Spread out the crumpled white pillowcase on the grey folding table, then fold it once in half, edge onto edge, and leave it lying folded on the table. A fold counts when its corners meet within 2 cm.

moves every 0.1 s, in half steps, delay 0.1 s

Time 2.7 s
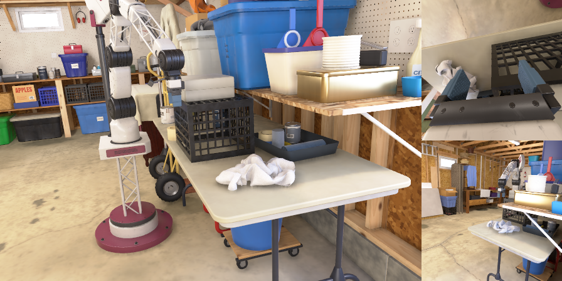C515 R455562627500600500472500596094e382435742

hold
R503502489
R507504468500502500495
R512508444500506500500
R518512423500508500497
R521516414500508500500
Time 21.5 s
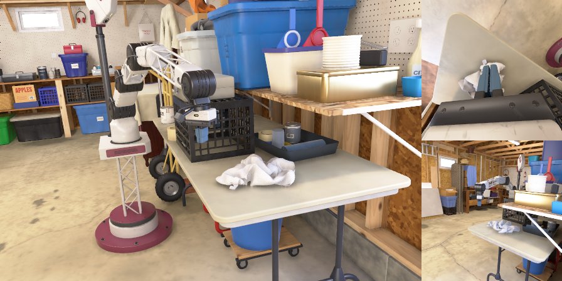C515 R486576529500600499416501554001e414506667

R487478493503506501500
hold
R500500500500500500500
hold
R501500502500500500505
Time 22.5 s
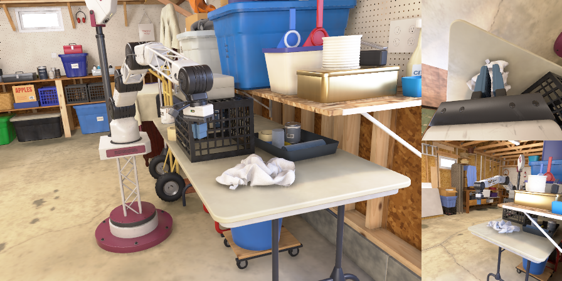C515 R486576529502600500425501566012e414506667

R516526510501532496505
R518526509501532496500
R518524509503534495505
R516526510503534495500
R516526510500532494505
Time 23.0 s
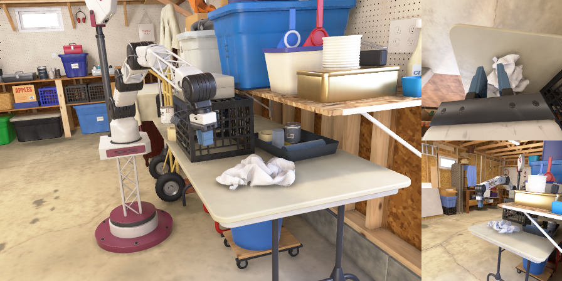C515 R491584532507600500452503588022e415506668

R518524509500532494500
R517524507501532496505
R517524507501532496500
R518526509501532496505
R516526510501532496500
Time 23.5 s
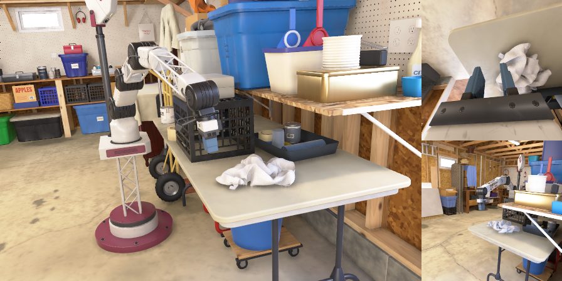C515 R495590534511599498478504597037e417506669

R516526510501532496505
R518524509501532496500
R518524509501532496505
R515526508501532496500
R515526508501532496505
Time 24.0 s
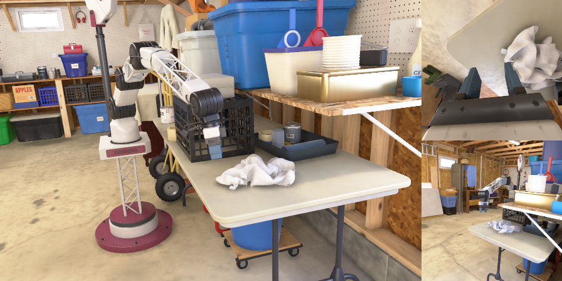C515 R500598537514599495511504599047e419506670

R515526508500532494500
R515524508500532494505e507494502
R515524508501532496500e509494501
R518526509503532495504
R516526510503532495500
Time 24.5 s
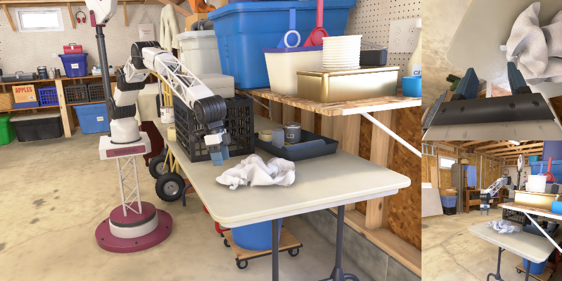C515 R504604539516598491538502592061e420506671

R516526510501530496500
R525548519499522498500
R531570526499512498500
R529578526
R521572519
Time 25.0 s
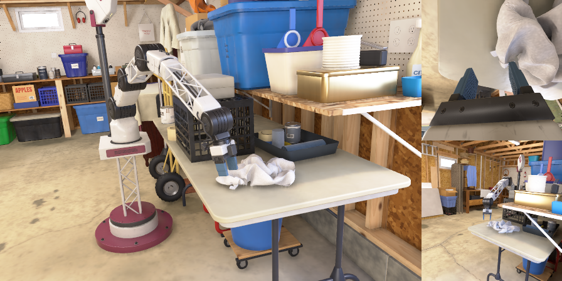C515 R511619544517598488556500583061e425510672

R512562511
R504552505
R503536501
R500528500
R499514498
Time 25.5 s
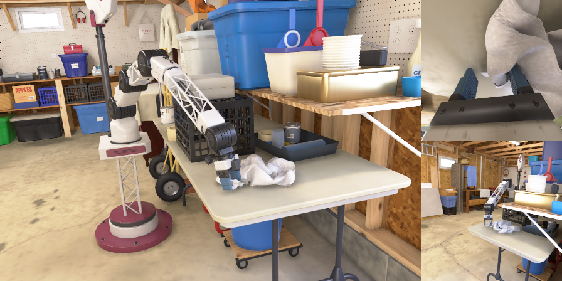C515 R513631545517598489556500583061e428515670

hold
R500504500500500500486
hold
hold
hold
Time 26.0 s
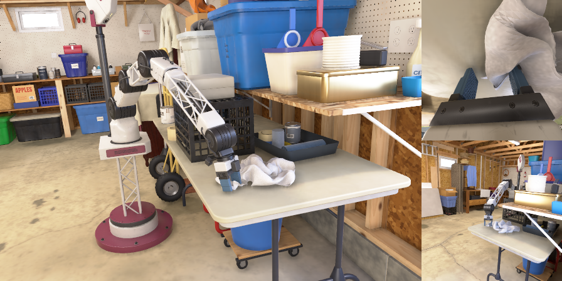C515 R513632545518598489556499583049e428516670

hold
hold
hold
R499504498498500501497
R499504498498500501509
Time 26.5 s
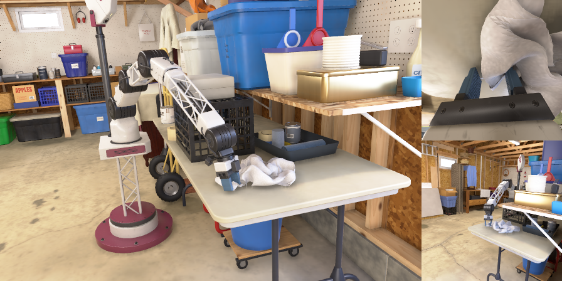C515 R513632545518598489556500583044e428516670

hold
R500504500500500500490
R500504500500500500490
R500504500500500500490
R500504500498500501490
R500504500498500501497
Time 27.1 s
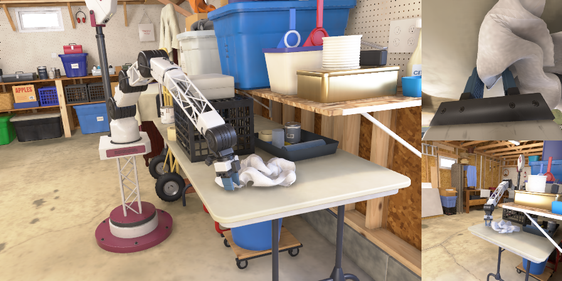C515 R513632545518598489556500583035e428516670

hold
hold
hold
R498504501500500500497
hold
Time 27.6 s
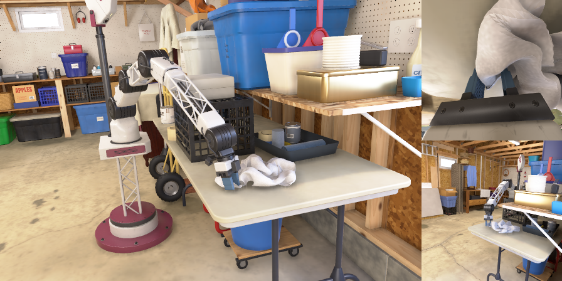C515 R513632545518598489556500583029e428516670

R499504498
R499504498500500500490
R500504500500500500490
R500504500498500501495
hold
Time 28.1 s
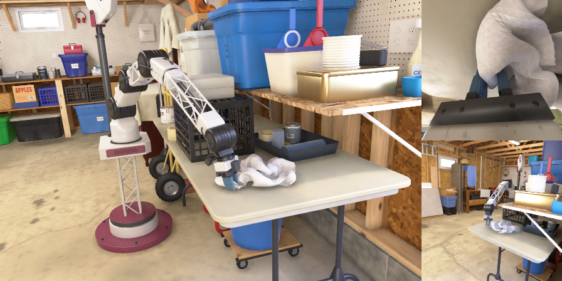C515 R513632545517598489556500583021e428516670

hold
hold
hold
hold
R500504500500500500491
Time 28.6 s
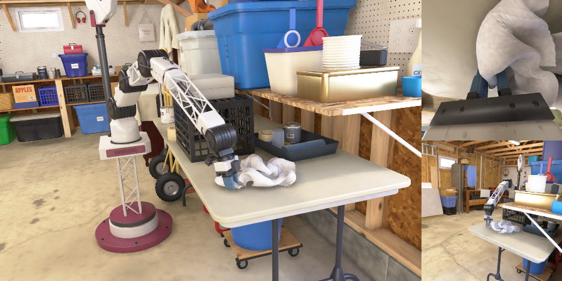C515 R513632545517598488556500583019e428516670

R500504500500500500491
R500504500500500500491
R500504500500500500491
R500504500500500500492
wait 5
R494484495
R491462490
R488440487
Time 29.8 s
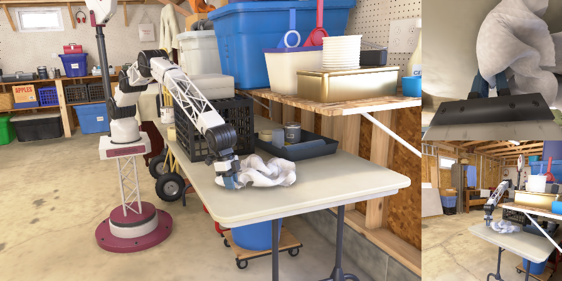C515 R512630545517598488556500583017e427514670

R483434486
R478430484501494502500
R472430484502488506500
R462424480502480508500
R455420478503474510500
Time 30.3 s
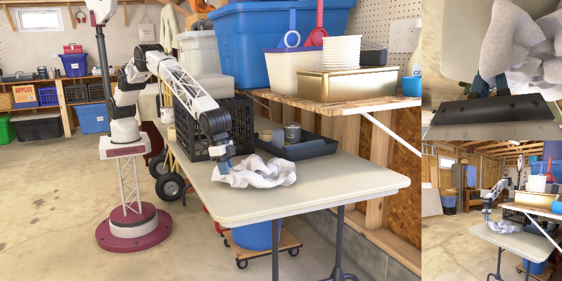C515 R506611541516598490550501586017e422507671

R454420479504472511500
R456422480504472511500
R454422479505472511500
R451420478505472511500
R453422477504472511500
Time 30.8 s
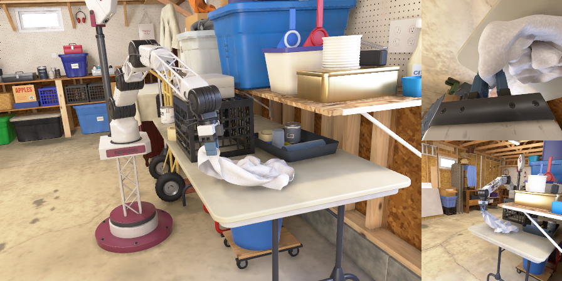C515 R493590535508600497526501596017e416503670

R456428480504474511500
R464438484503480510500
R473456487502486506500
R487480493501492504500
hold
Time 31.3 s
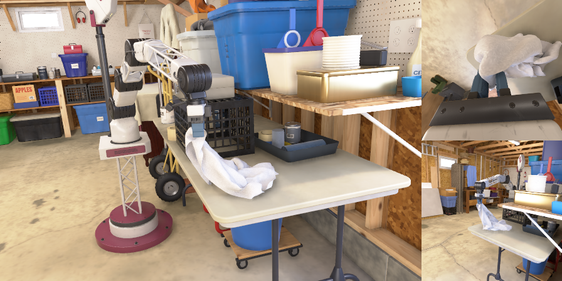C515 R484574531500600500507500600017e413502668

R500498500
hold
hold
hold
hold
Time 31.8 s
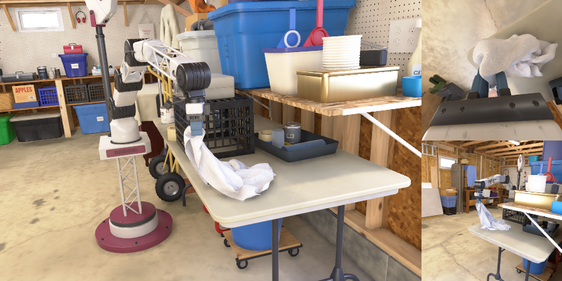C515 R483573531500600500507500600017e413502668

R503502501
hold
hold
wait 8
R496514487497500499500
R493532471497500497500
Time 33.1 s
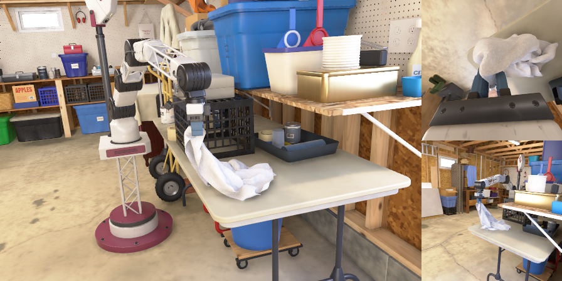C515 R483574530500600499507501600017e413503668

R489554457496500495500
R486564448494498494500
R484570442491500492500
R484572442491500492500
R483574445491500492500
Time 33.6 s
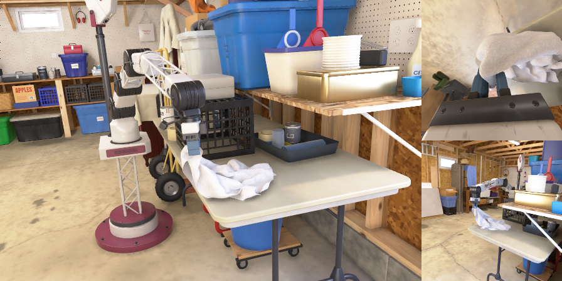C515 R480591516506600494507505600017e411517659

R484576448493500492500
R488576454493500492500
R487578460491500492500
R488578468491500492500
R490580474494500494500
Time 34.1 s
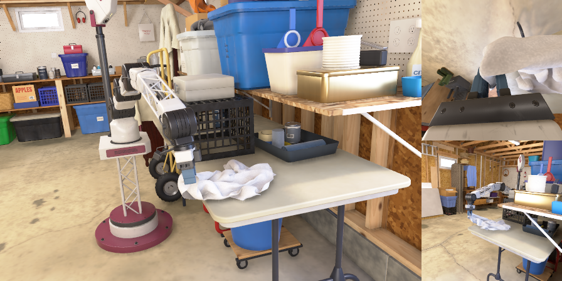C515 R476612504513598487507512599017e409532651

R492578473494500494500
R492576473494500494500
R493564479494500494500
R495544485494500495500
R496524493
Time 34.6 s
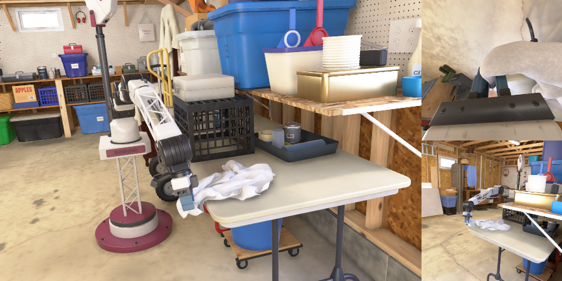C515 R474630498518597482508516598017e408543647

hold
hold
R500500500
hold
hold
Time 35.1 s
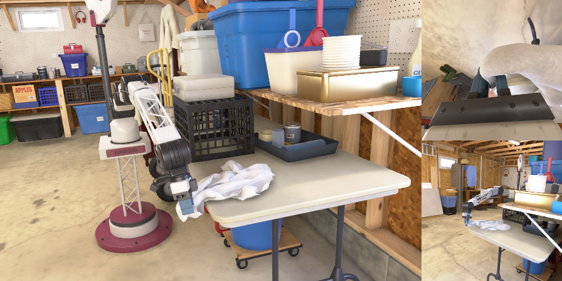C515 R474631498519597482508517598017e408543647

hold
hold
R500500500500500500540
hold
hold
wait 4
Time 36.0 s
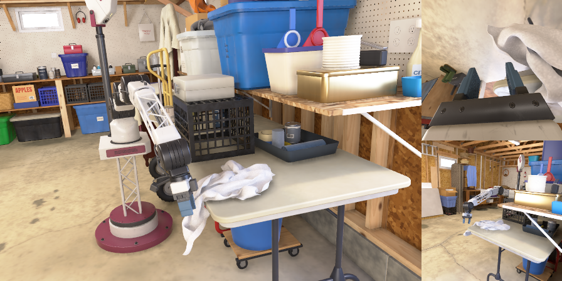C515 R474631498519597482508517598057e408543647

hold
hold
hold
hold
R500498500
